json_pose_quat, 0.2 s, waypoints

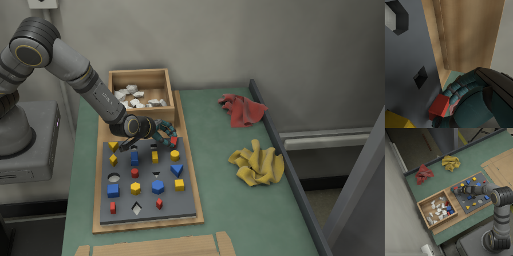R 533 5 54, 67 -15 -72, 21 98 -2, 31, tips 10 18 104, 18 62 106, 3 60 105. Base. Camera 421 -851 897, 15 72 -67, 99 -16 5
{"arm": {"position": [0.533, 0.005, 0.054], "rotation": [0.370, 0.094, 0.923, -0.046], "gripper": 0.031, "thumb": [0.010, 0.018, 0.104], "index": [0.018, 0.062, 0.106], "middle": [0.003, 0.060, 0.105]}, "base": [0.000, 0.000, 0.000]}

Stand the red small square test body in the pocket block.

{"arm": {"position": [0.531, 0.004, 0.051], "rotation": [0.400, 0.110, 0.909, -0.033], "gripper": 0.016, "thumb": [0.012, 0.029, 0.102], "index": [0.017, 0.054, 0.104], "middle": [0.003, 0.058, 0.104]}}
